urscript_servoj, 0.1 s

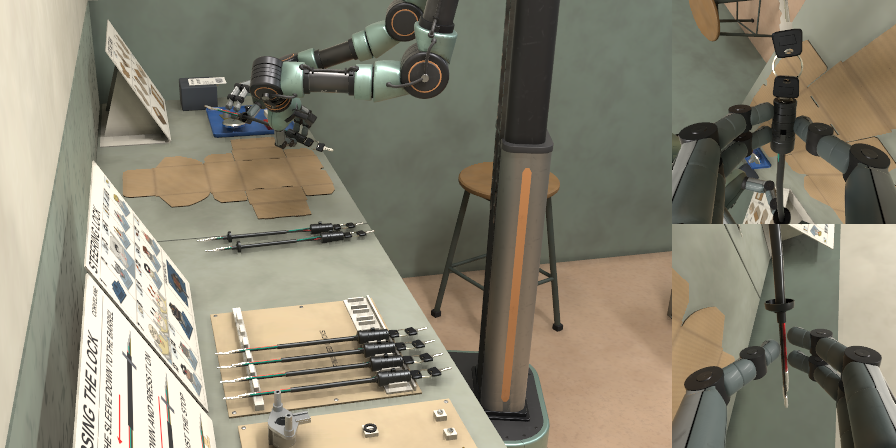R joints 12 0 58 88 -60 -110, 561 -40 189, 46 86 -20, 4 21 98, 5, tips 0 -12 144, 12 11 146, -12 10 146. L joints 4 -3 86 40 -100 -117, 404 64 166, -16 -66 -73, 46 60 -65, 15, tips 0 16 144, 12 -16 146, -12 -16 146. Torso joints 931. Base. Camera 174 1969 804, 7 -91 -41, -100 -8 1
servoj([0.2062, 0.0085, 1.0168, 1.5413, -1.0495, -1.9238]) # right
rq_move(245) # right
set_thumb([0.000, -0.012, 0.144]) # right
set_index([0.012, 0.011, 0.146]) # right
set_middle([-0.012, 0.010, 0.146]) # right
servoj([0.0739, -0.0490, 1.5087, 0.6920, -1.7374, -2.0467]) # left
rq_move(224) # left
set_thumb([0.000, 0.016, 0.144]) # left
set_index([0.012, -0.016, 0.146]) # left
set_middle([-0.012, -0.016, 0.146]) # left
set_torso([0.931])
set_base([0.000, 0.000, 0.0000])

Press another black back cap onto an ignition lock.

servoj([0.1904, -0.0122, 1.0334, 1.5134, -1.0363, -1.9180]) # right
rq_move(252) # right
set_thumb([0.000, -0.009, 0.143]) # right
set_index([0.012, 0.009, 0.145]) # right
set_middle([-0.012, 0.007, 0.145]) # right
rq_move(254) # left
set_thumb([0.000, -0.004, 0.135]) # left
set_index([0.012, 0.001, 0.139]) # left
set_middle([-0.012, 0.002, 0.137]) # left
set_base([0.000, 0.000, -0.0001])
